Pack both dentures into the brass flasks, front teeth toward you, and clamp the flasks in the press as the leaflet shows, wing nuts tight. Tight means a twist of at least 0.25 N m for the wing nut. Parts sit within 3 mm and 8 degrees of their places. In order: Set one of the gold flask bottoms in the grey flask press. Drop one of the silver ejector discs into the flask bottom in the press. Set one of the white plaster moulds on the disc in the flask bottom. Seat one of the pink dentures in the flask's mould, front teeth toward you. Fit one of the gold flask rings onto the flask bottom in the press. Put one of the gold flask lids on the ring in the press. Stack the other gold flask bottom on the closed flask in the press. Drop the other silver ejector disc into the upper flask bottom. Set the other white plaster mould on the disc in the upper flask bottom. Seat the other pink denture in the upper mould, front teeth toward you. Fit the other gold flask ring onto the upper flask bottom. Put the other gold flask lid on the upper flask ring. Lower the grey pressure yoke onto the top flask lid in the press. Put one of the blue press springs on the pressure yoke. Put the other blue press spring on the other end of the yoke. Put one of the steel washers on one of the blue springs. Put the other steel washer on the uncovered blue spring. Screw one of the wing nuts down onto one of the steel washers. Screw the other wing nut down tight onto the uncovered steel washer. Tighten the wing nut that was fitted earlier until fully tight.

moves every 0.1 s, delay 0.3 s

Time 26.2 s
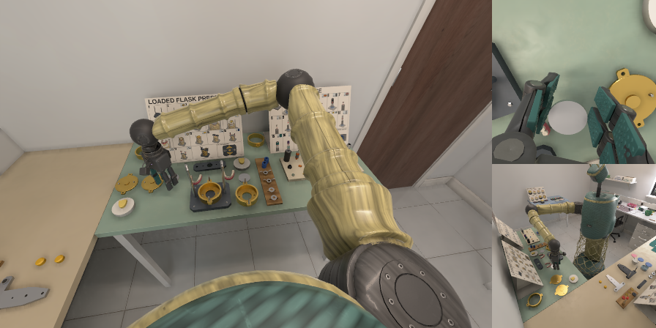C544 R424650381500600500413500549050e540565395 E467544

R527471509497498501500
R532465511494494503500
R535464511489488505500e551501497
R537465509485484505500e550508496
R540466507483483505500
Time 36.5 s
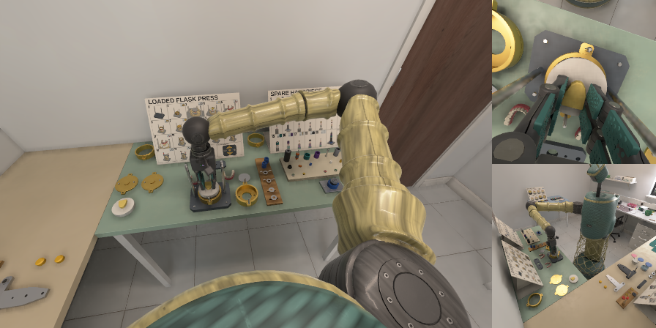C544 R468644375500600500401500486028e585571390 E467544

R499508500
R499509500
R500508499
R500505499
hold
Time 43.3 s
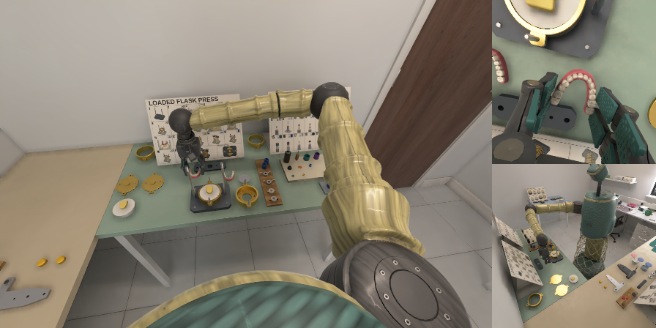C544 R452648397500600500400500491054e572572394 E467544

R522489466500497499500
R516500463499498499500
R511514467
R506522476
R503524486
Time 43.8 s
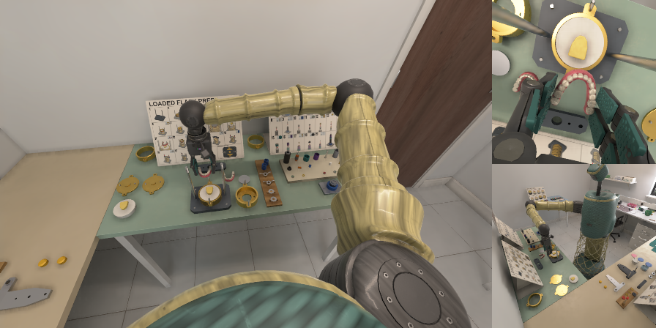C544 R464638386499600501401499486054e583570391 E467544

R501519494
R500510498
hold
hold
R499499499
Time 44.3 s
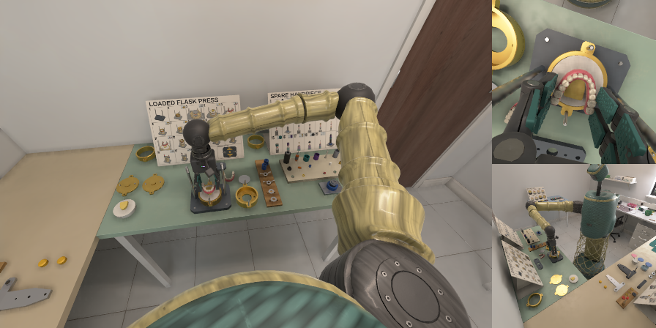C544 R468648375500600500401500485054e585573390 E467544

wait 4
R500502499501500500500
R500504499501501499500
R500506499501501499500
R500507500
R501507500
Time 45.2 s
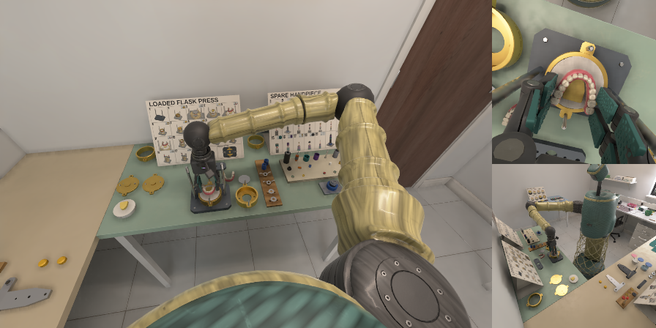C544 R467649375500600500401500485054e585573390 E467544

R500506500
R500504499
hold
hold
hold
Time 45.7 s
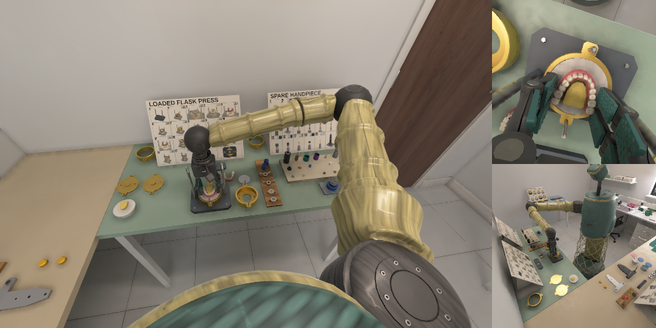C544 R468652375501600501401501486054e584574391 E467544

R499500500500500500515
R499500500500500500507
hold
hold
hold
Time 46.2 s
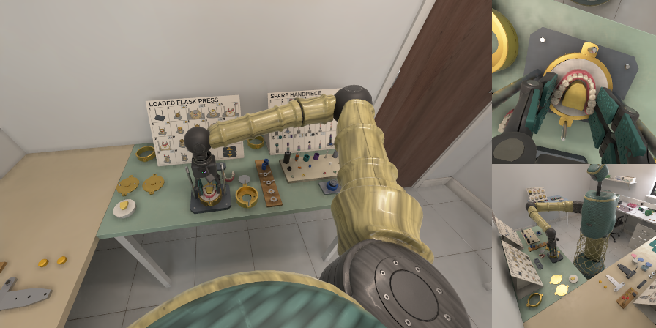C544 R468653375501600501401501486059e584575391 E467544

hold
R500489500
R500477500
R500463500
R500454499e504484498
R499447500e502480497
R499446500500500499500e500477497
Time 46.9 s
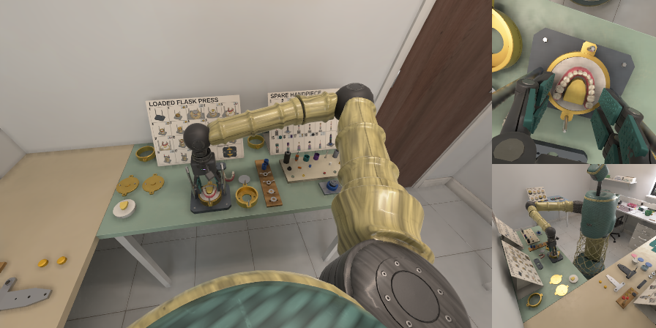C544 R468646375501600501401501486061e585570390 E467544

R499446500e500478497
R498448501e498479498
R492456503e491482500
R483466507
R470477513
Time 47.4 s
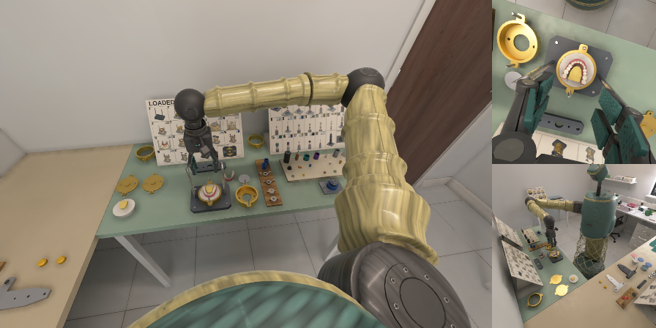C544 R468620375501600501401501486061e586561389 E467544

R459485518
R453495520
R451502521500501500540e453500508
R450508522501503500540
R450511522501505501540
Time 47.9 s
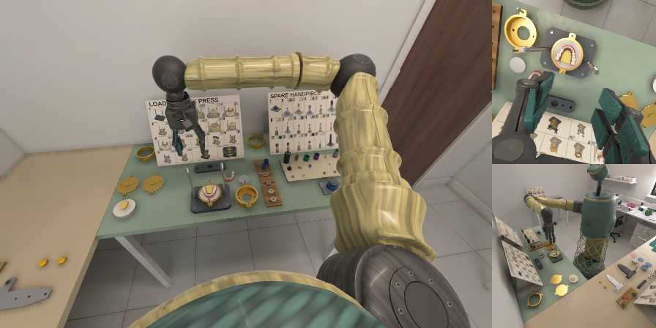C544 R456604380501600501401502486061e574553391 E467544

R450513521501509501540
R452514521501513501540
R453516523501515501540
R453517525501516501500e456509498
R455518527501517501500e456512497
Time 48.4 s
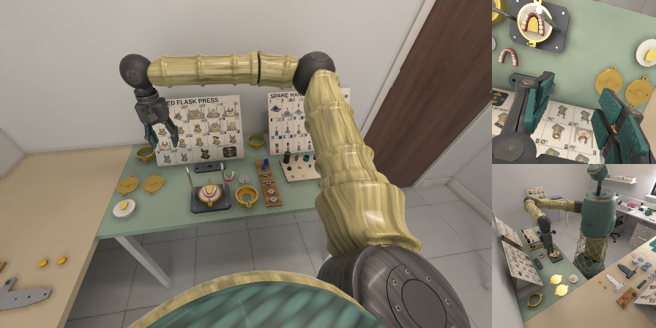C544 R427609393502600500400502496067e543554394 E467544

R457520528501517501500e457514496
R458520529501517501500
R460522530501516501500
R463523533502516501500
R465525535502515502500
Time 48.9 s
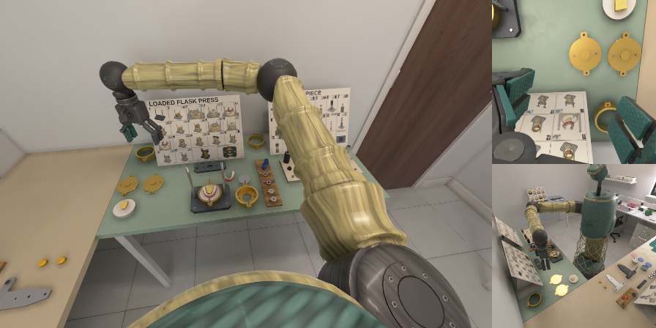C544 R406616406502600499403502523101e523558392 E467544

R467526536502513502500
R470528537501511501500
R473532536501507501500
R477537533
R483542525
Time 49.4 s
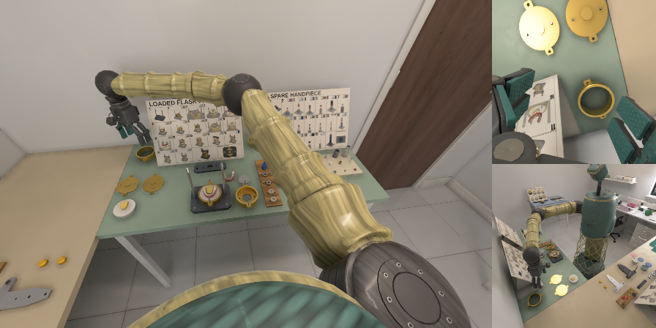C544 R384630426501600499414501551101e494569384 E467544

R488544517
R494537510
R498526504502500500500
R499513501
hold
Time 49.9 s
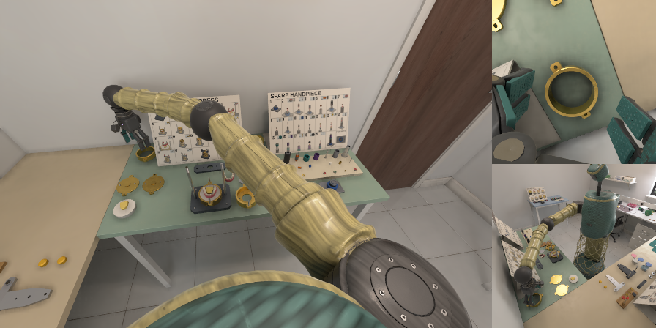C544 R375650439500600498416501554101e474583374 E467544

R500501500
hold
R501501500
R503505500
R507510501
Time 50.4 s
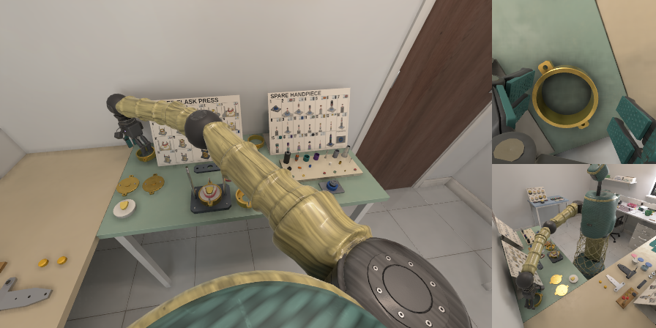C544 R374655440500600500416500554101e473585373 E467544

R509513502
R507514501
R504513501
R502512501
R501508501
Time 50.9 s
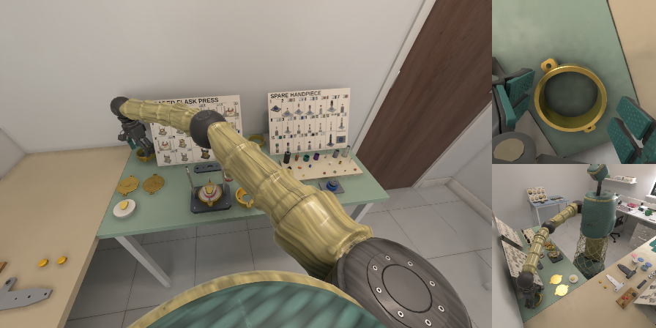C544 R377659440500600500416500554101e476586375 E467544

hold
hold
R500499500501500500460
R500500500501500500460
R500500500500500500460
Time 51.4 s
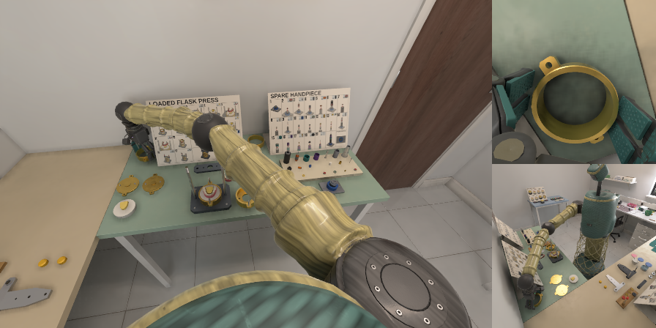C544 R378664441500600500416500554101e477589375 E467544

R500500499500500500460
R500499499500500500490
R499494499500500500490
R496488498500500500490
R493481497
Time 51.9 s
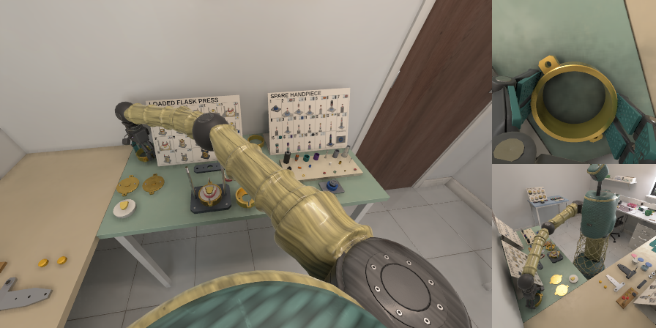C544 R378664441500600501416500554090e478589376 E467544

R492478497
R495477499
R497480500
R499488499
R499495499
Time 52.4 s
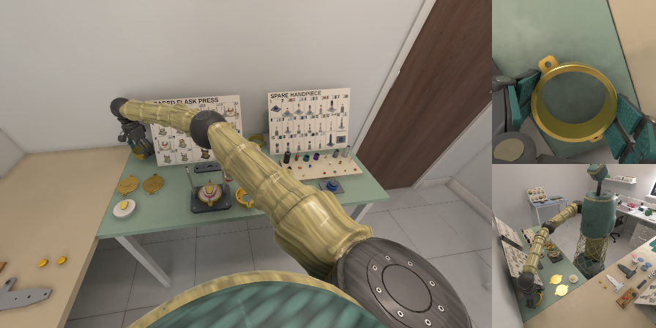C544 R376658440500600500416500554090e476586375 E467544

R498498499
hold
R500497498
R505491494
R509483487
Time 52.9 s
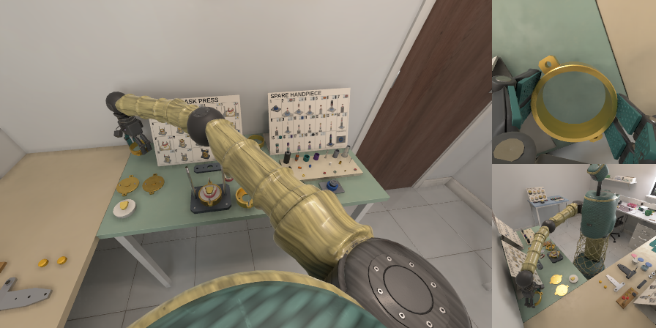C544 R375653440500600500416500554090e475583374 E467544

R514473478
R518466471
R524464469
R530466469498501500500
R536469470
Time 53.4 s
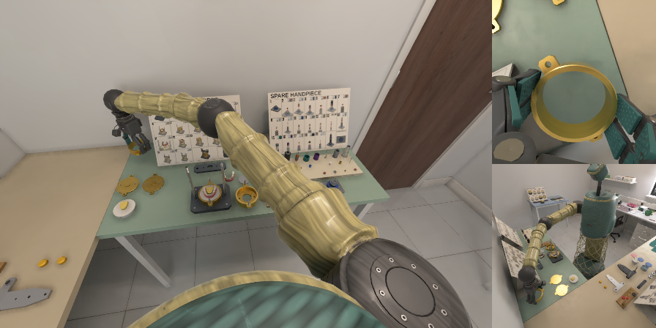C544 R379646432500600502416499554090e489575382 E467544

R539471471499501499500
R540473472499501499500e546485512
R540474472
R542476473498501499500
R543476473499502499500
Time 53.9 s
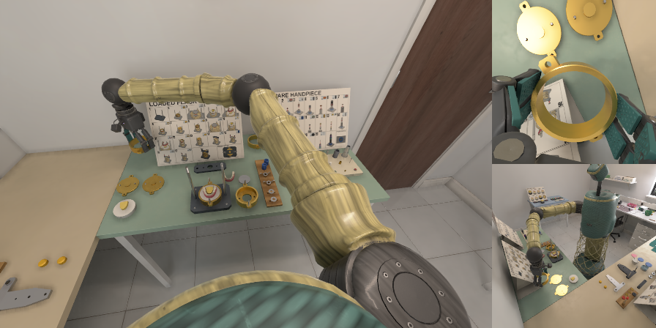C544 R394631418499600502417498555090e510565390 E467544

R543477473
R543477474499501499500
R544479474
R544479474499501499500e543492499
R545480474e543495498
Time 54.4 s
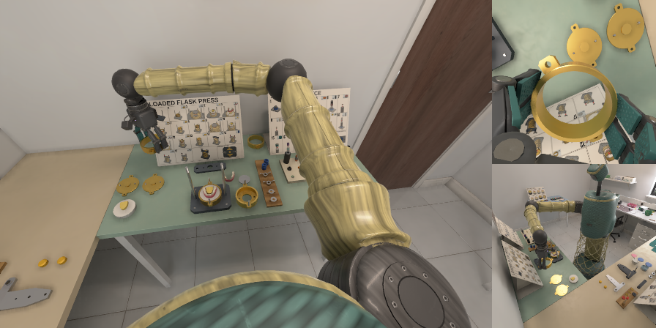C544 R416619403499600502418499557090e535557394 E467544

R545481474499502499500
R545483474
R545486473499501499500
R546492473499501499500
R546497473e543505492
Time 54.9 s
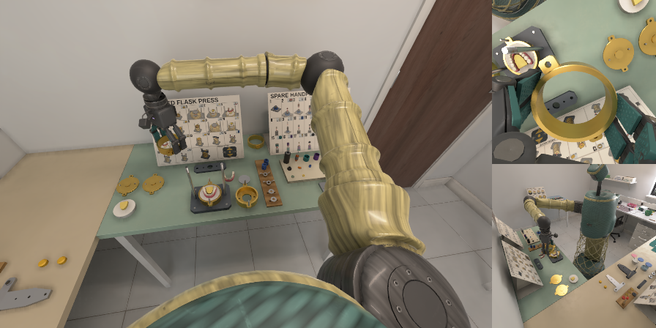C544 R441609388500600501419499559090e563552392 E467544

R540506477499501499500
R532516482
R520529488499501499500
R510539493
R504547497499501500500
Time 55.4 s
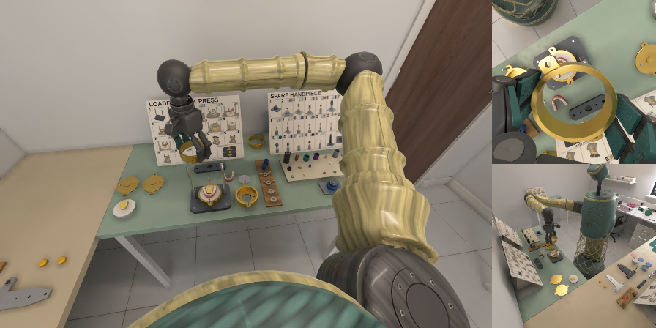C544 R462607376500600501420499560090e581553389 E467544

R501550499e500522503
R501549499500501500500e499525504
R500546499
R500535499500501500500
R500524498
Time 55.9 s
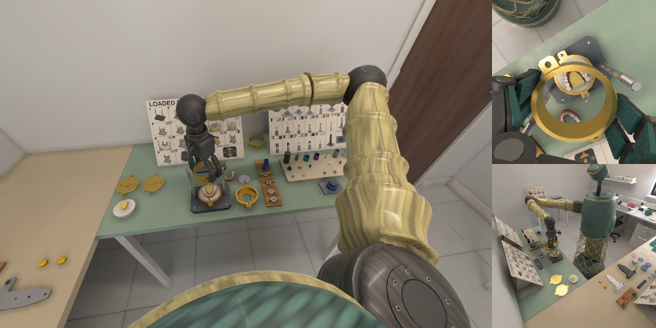C544 R468632373501600499421501562090e586564389 E467544

R499510498
R499502499
hold
hold
hold
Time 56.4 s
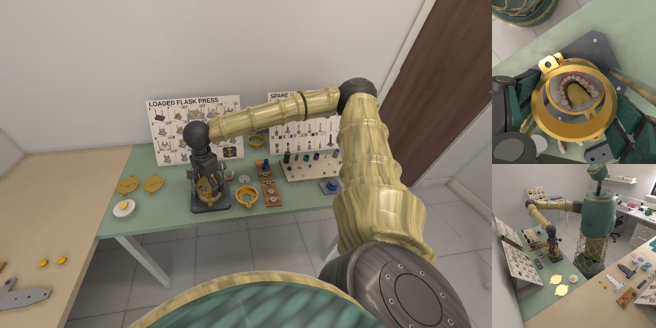C544 R468647372501600499422501563090e584569390 E467544

hold
R500499500
hold
hold
R501498500
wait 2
R499502499500500501500
R499505499
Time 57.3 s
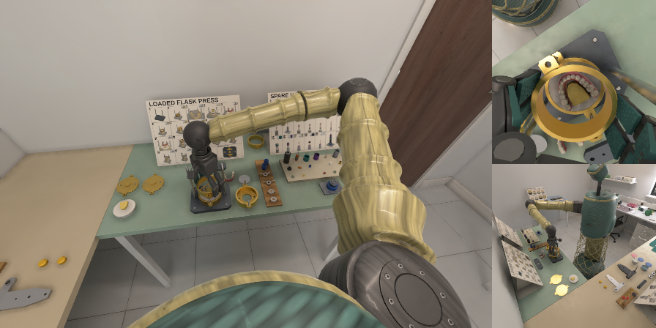C544 R469647373501600499422501563090e585569390 E467544

R500509499
R499511499
R500514500
R500512500
hold
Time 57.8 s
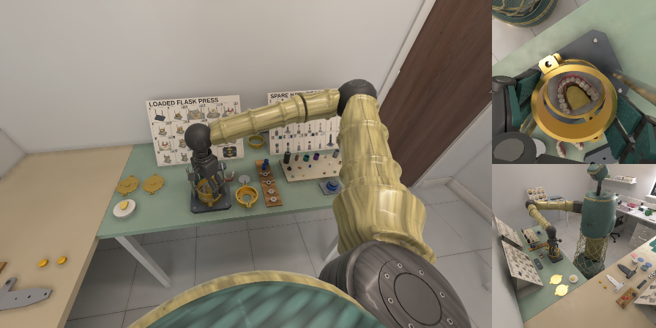C544 R468650373500600499422500563090e585571390 E467544

R500501499
hold
hold
R500501500500500500514
R499501500500500500509
R500501500
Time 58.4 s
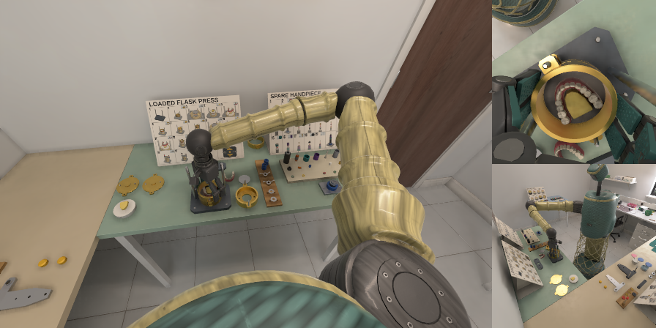C544 R468654373500600500422500563090e584572391 E467544

hold
R500499499
R499499499
hold
R500500500
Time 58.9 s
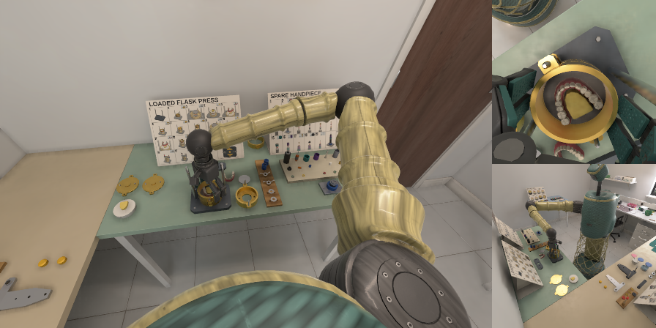C544 R468654373500600500422500563099e584572390 E467544

hold
R500494500
R500483500e503496499
R497471502e502491499
R492461505e496485500
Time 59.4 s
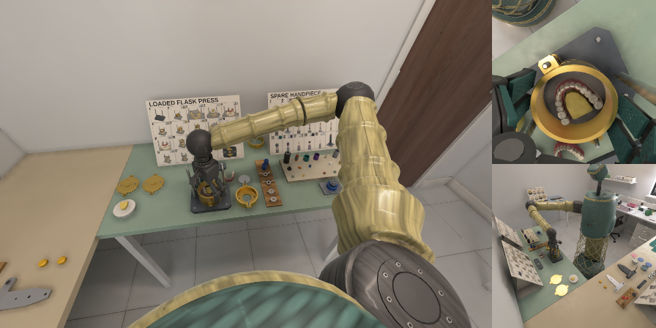C544 R468654373500600499422500563099e584572390 E467544

R481460513500497499460
R468468523501490500460
R459481528500484500460
R454490530500481500460e457496508
R451499527501479500474e453502508
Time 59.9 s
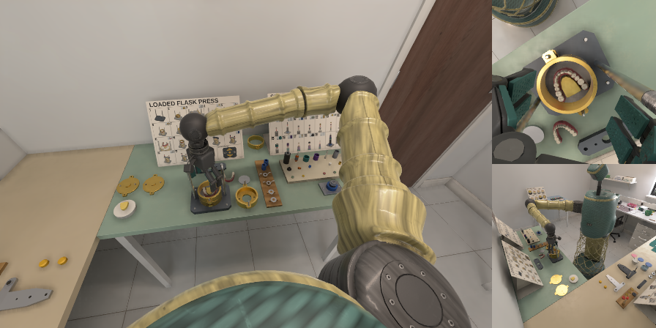C544 R463637377500600500420500560092e579565391 E467544

R449506521501478500500e450505507
R447511515501477500500
R446516510501477501500
R446520505501477501500
R447522501501478501500
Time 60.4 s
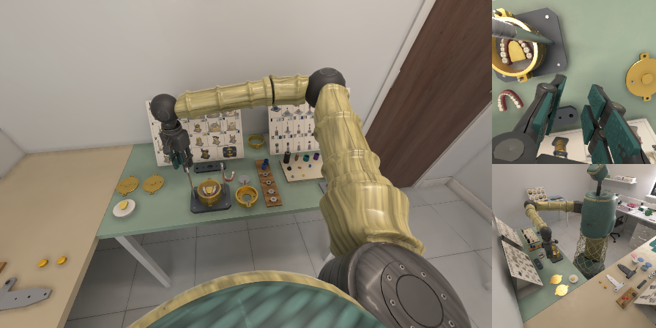C544 R440634390500600499405501530032e559564395 E467544

R450526499501481501500
R454530498501485501500e454520495
R465530498501490501500e465521496
R480527498
R492517499
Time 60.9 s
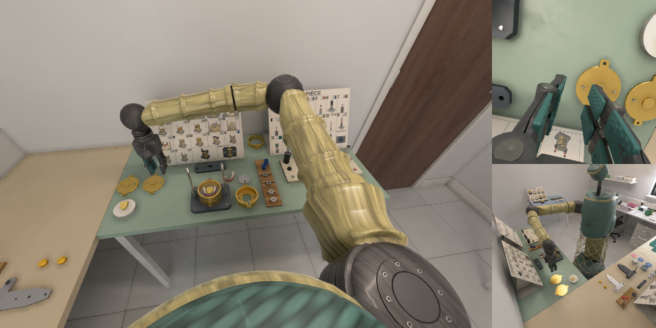C544 R410646393501600500401501488032e525571394 E467544

R499511499
R500502500500500501500
hold
hold
R500508501
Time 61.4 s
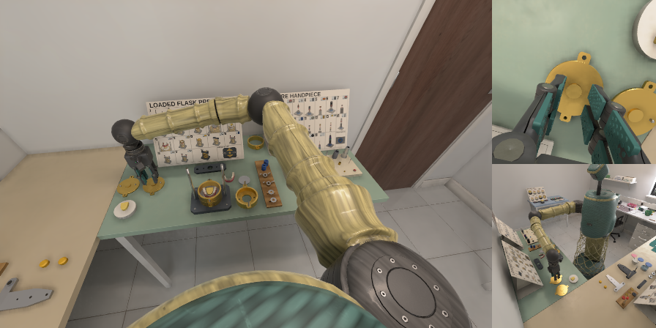C544 R402657393500600500402500482032e519577393 E467544

R500515501
R500517500
R500512500500499500500
R500507499
hold
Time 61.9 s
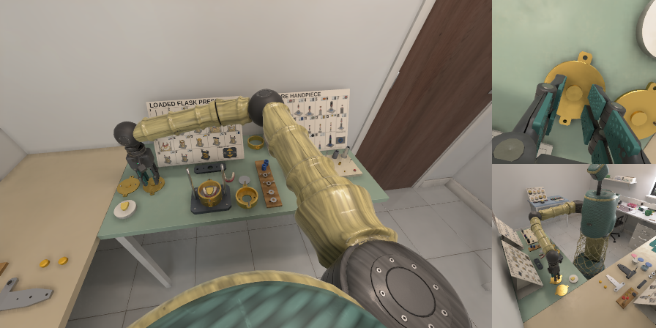C544 R402660393500600500402500482032e520579393 E467544

hold
R500500500500500500468
hold
hold
hold
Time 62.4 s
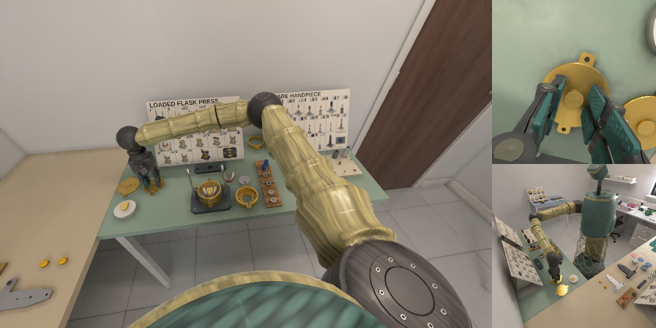C544 R402663393500600500402500481032e519581393 E467544

R500498500
R500490500
R500479500
R500471499
R500470499
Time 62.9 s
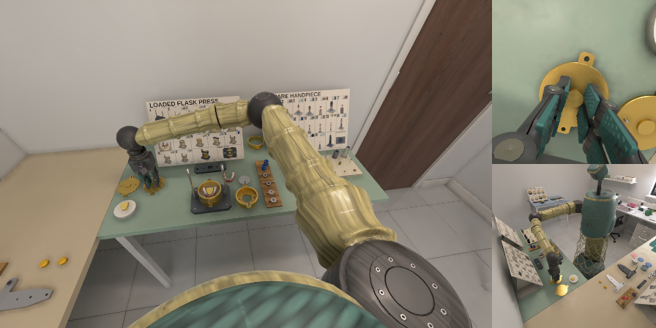C544 R402663393500600500402500481021e519581393 E467544

R500481500
hold
hold
hold
hold
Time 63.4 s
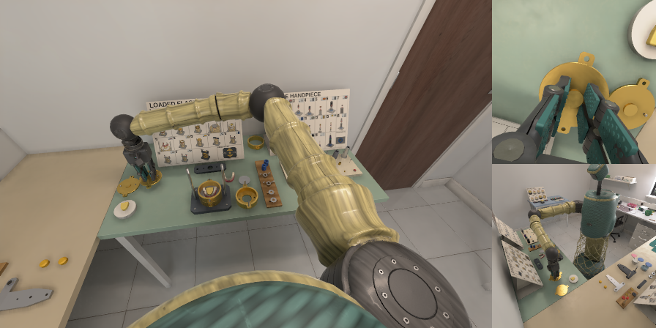C544 R402652393500600500402500481021e520575393 E467544

R507491501
R515483502
R526472504e527488504
R533466505e534486504
R538463506e540485504
R540462505e541482502
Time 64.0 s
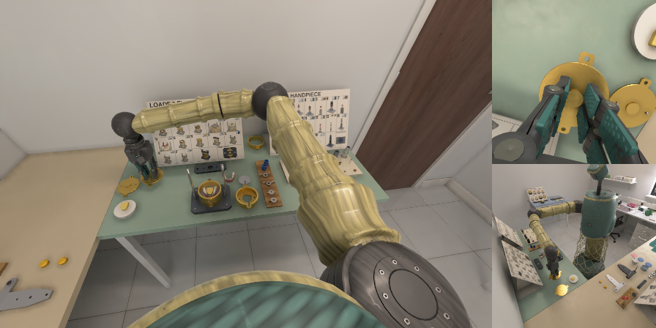C544 R405649393500600500402500481021e524573394 E467544

R542464503500501499500e542481500
R543466501e543486499
R545467500500501499500e545486497
R547471497500502500500
R549478492
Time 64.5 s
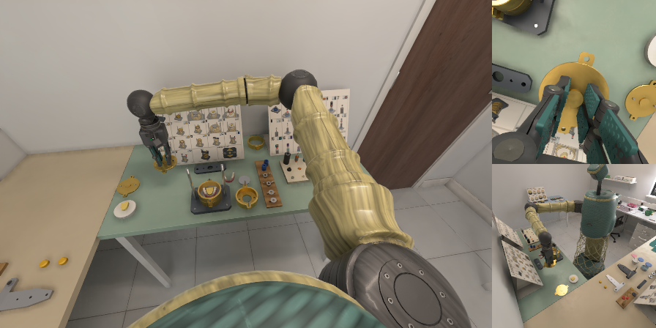C544 R428629396500600500402500482021e550563395 E467544

R550485487499501499500
R547499480499501499500
R542513474499501499500e540511493
R533526469500501499500e530516495
R524535468500501499500e520514496
